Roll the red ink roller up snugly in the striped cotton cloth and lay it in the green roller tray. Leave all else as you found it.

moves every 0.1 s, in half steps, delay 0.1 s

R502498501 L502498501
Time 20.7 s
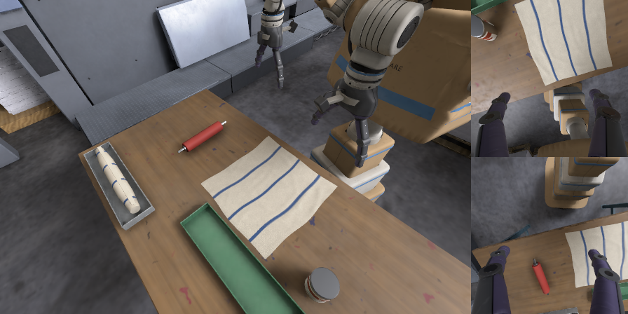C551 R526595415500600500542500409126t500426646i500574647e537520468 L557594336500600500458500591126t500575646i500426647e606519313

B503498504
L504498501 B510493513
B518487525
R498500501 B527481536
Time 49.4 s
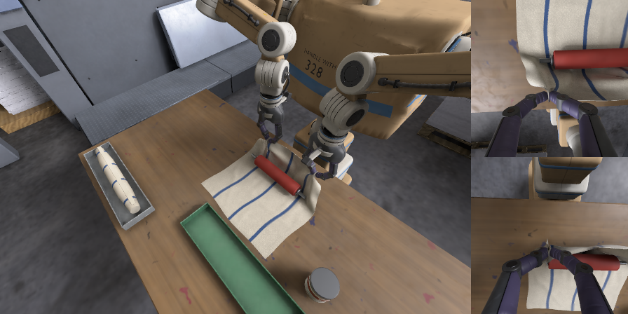C551 R523629373505600502566498425000t500492646i500507646e491540413 L553629338502600505434498575000t500507644i500491644e590536304

R478492482499500496500 L480492482504500499500
R478494482501500496500 L480496482504500499500
R479498484501500496500 L479498484504500499500
R481500487501500496500 L481500485502500499500
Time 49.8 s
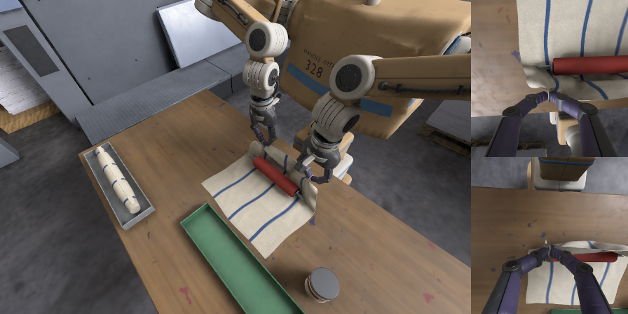C551 R519628368508600502566496425000t500492646i500507646e490540413 L548628333503600508434496575000t500507644i500491644e590537303

R481502487501502496500 L483502487502500499500
R481502485499502496500 L483502487504500499500
R483504485499500496500 L483504487504500499500
R483506487501500496500 L483504485502500499500
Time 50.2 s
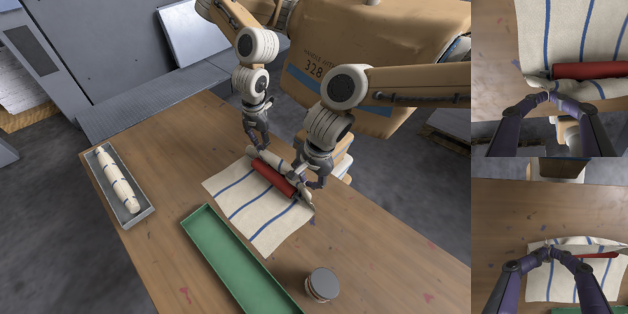C551 R514628365512599503565494424000t500492646i500507646e490542412 L544629330504599512434494575000t500507644i500491644e589538303

R484506489 L487506488502500499500
R486506490501500498500 L488506491502500499500
L493504494
hold
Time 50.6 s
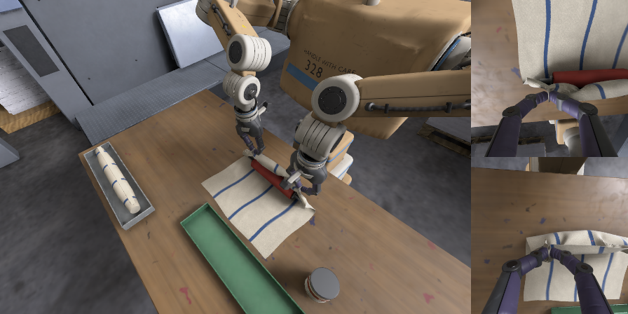C551 R511630362514599504565494424000t500492646i500507646e491543411 L541631327506599514434494574000t500507644i500491644e587540304

R501498502498500499500
hold
L501496502
hold
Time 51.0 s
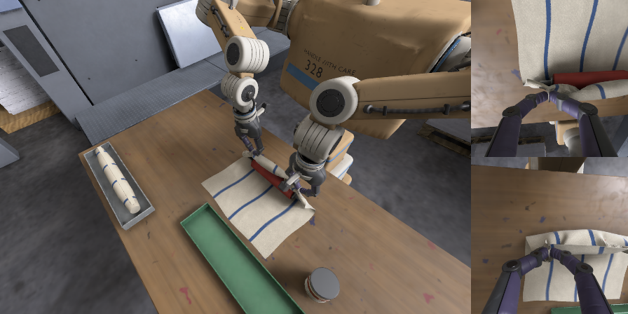C551 R511630362515599503565493424000t500492646i500507646e490544411 L541631327506599514434494574000t500507644i500491644e587540304

hold
R496500499501500498500 L496502499502500499500
R493504494 L493506494
R489510493501500498500 L490510491504500499500
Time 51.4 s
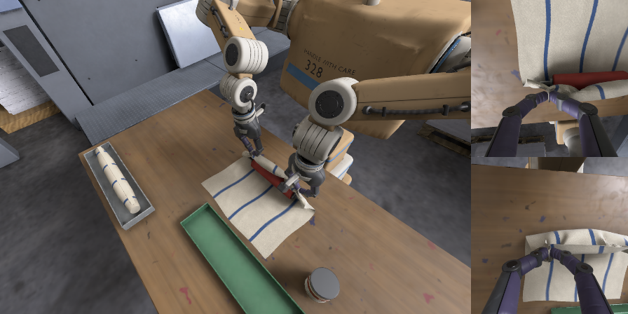C551 R510631361516599504565493424000t500492646i500507646e491544410 L540632326506599515434493574000t500507644i500491644e586541304

R488512492501500496500 L491510489
R488512492501500496500 L490512491502500499500
R488512492501500496500 L490514491502500499500
R489516493 L491516494504500499500
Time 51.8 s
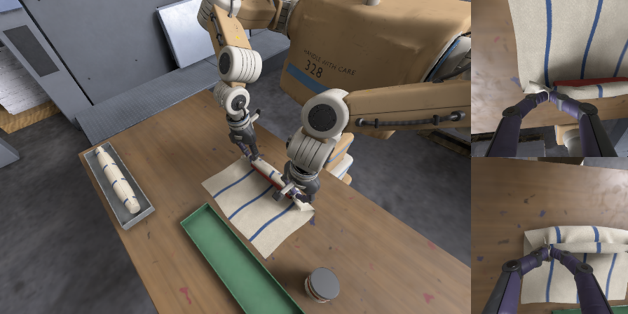C551 R507634359518598505565492424000t500492646i500507646e492547408 L538635324508598518433492574000t500507644i500491644e584544305

R491518494501502498500 L491516494
R493518496501502498500 L493516494502498501500
R495516496499500496500 L495516495502498499500
R497516497 L497516497502500499500
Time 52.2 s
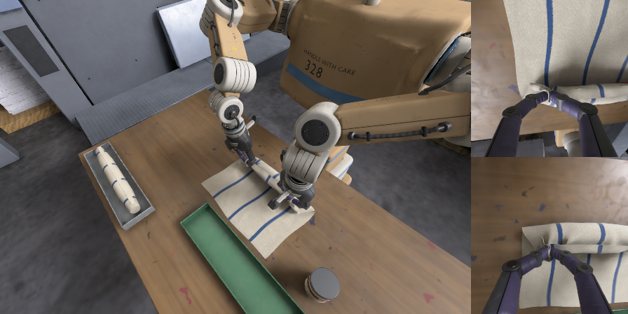C551 R505638357521598505564491424000t500492646i500507646e493551406 L536639322508598520433491573000t500507644i500491644e582547305

R496512499501500498500 L498514499
R498506501 L499506502
hold
hold
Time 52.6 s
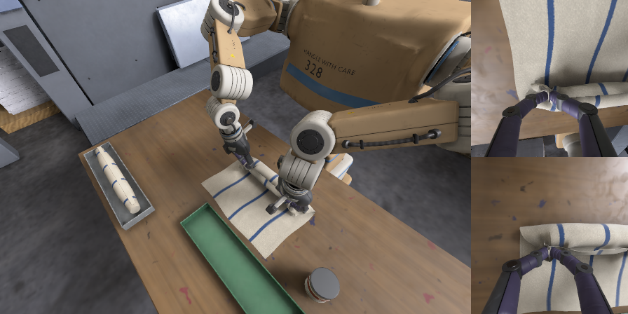C551 R505640357522597506564490424000t500492646i500507646e493552405 L535641322508597521433490574000t500507644i500491644e581549306

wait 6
L501498502502500499500
hold
L502498501500500500500
hold
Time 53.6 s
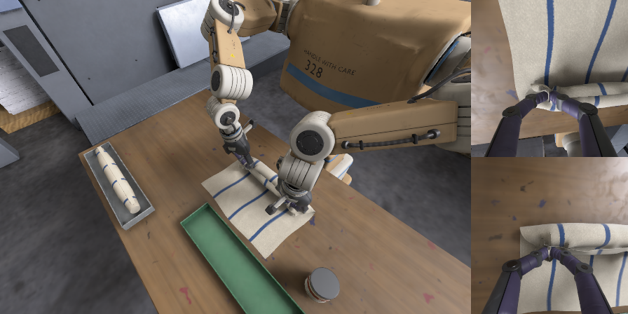C551 R505640357522597506564490424000t500492646i500507646e493552405 L535641322509597522433490573000t500507644i500491644e581549306

R503498503
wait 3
Rt500524486i500466477 Lt500480488i500530481
Rt500513492i500479487 Lt500490494i500519490
Rt500496498i500501497 Lt500506500i500499499
Rt500486500i500515500 Lt500515502i500488502
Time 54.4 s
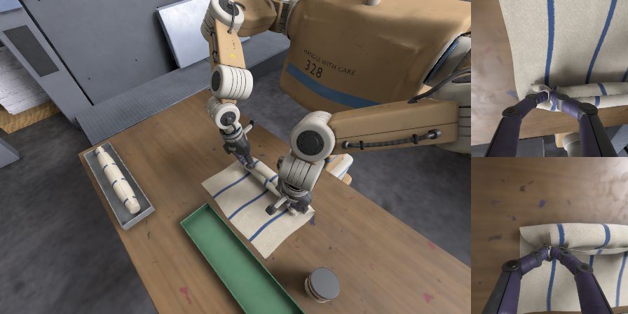C551 R505640356522597506564490424000t500491645i500507646e493552405 L535641321509597521433490573000t500507644i500491644e581549306

Rt500485501i500517501 Lt500516503i500485503
Rt500489502 Lt500511502
Rt500497501i500506501 Lt500503500i500495501
hold
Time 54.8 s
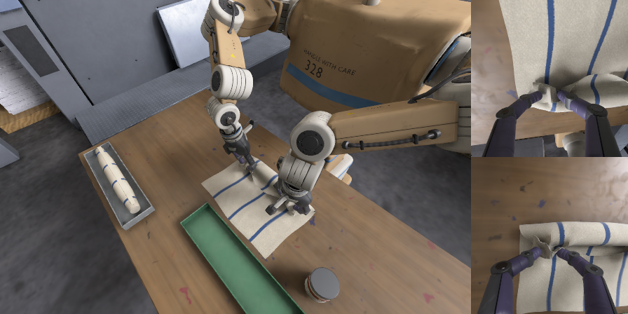C551 R505641356522597506564490424029t500477646i500522646e493552405 L535641321509597521433490573028t500523646i500478647e581549306

hold
Ri500499500
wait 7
R496492501498500501500 L499494498498500501500
R490488497497500503500 L494490492497500503500
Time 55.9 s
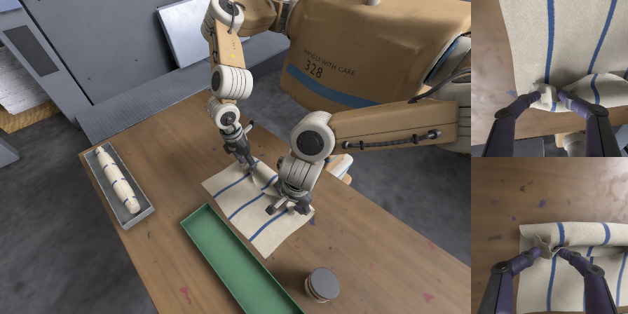C551 R505640356522597506564490424028t500477646i500522646e493552406 L535641321509597521433490574028t500523646i500478647e581549306

R489486495496500505500 L492486492495500505500
R489484495494500507500 L492484492494500507500
R490480497494500507500 L496480493494500507500
R490476497494500507500 L498476493494500507500
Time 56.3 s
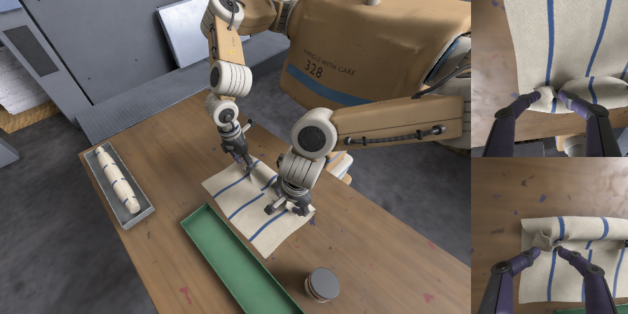C551 R502638355518598502564490424028t500477646i500522646e493550407 L533639319505598518433490574028t500523646i500478647e582546305

R494476500494500507500 L498476493494500507500
R493476502494500507500 L499476496494500507500
R497476503495500505500 L501476496496500507500
R499480504495500505500e500482506 L502480499496500505500
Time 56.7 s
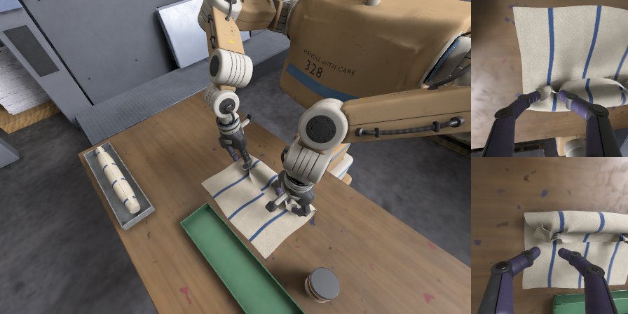C551 R500633354513599498565490425028t500477646i500522646e491546409 L532634317500599513434490574028t500523646i500478647e585543304

R501486504 L502486501
hold
hold
hold
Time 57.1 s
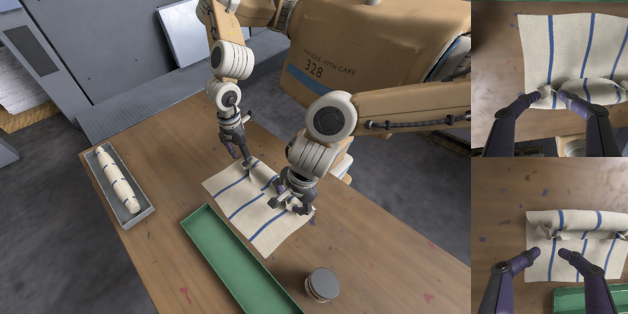C551 R500631354512599496565490425028t500477646i500522646e491544410 L532632317498599512434490574028t500523646i500478647e586542304

hold
hold
R496488515499500502500 L500492516496500501500t500504500i500496500
R488480528501500504500 L495488532493500502500t500516500i500484500
R484474535501500504500 L492488544493500502500t500527500i500473500
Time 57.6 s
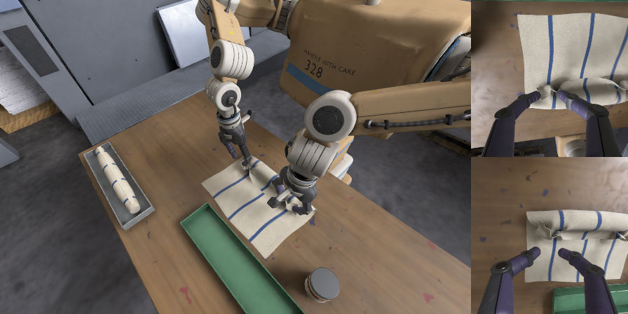C551 R499630356511599496565490425028t500477646i500522646e489542413 L532631318498599511434491575033t500525646i500476647e585541305

R485474539500500506500 L492490545491500502500t500532500i500467500
R482472543498500506500 L493492550491500504500
R484472545500500506500 L496494553491500504500i500487499e480488528
R483474549500500506500 L498494553491500504500
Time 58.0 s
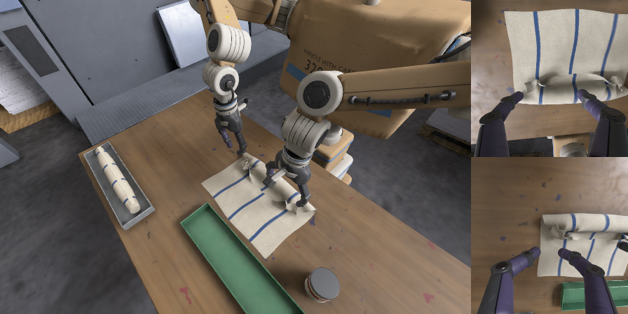C551 R495625364506600496566492425028t500477646i500522646e485537420 L530630328496600504434494575099t500559646i500443647e581538310

R480476551500500506500 L500496554489500503500
R480478551 L503502557490500506500
R482480551503500503500 L507508560492500506500
R483480554 L511514559493500504500
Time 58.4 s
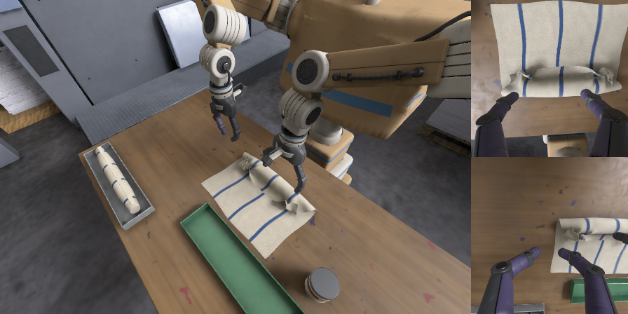C551 R490620374503600496566495425028t500477646i500522646e481534430 L530630339492600497434497575103t500560646i500440647e577537317

R486482552504500501500 L513516553491500504500
R486484552504500501500e494486538 L512520541493500504500
R488486553503500503500 L510526525495500503500
R491488549503500503500 L508532510
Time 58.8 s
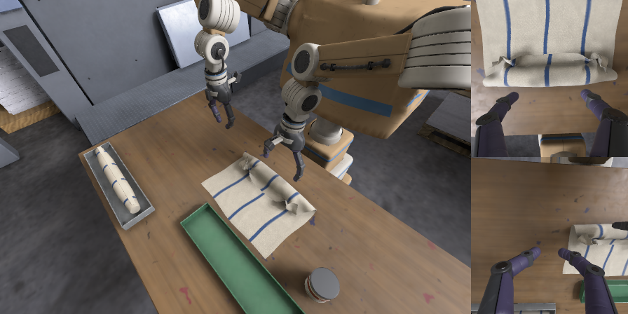C551 R486617386501600497566497425028t500477646i500522646e478531440 L531635349490599491434500575103t500560646i500440647e572540323

R493488548504500501500 L505538505
R494490544504500501500 L503542503
R494492536e499490525 L504538501
R498496522e503490513 L504522499
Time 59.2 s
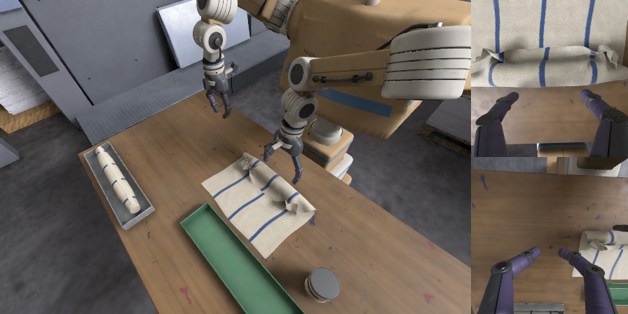C551 R484615396500600499566499425028t500477646i500522646e477529448 L532643351490599491434501575103t500560646i500440647e569546323

hold
hold
hold
hold
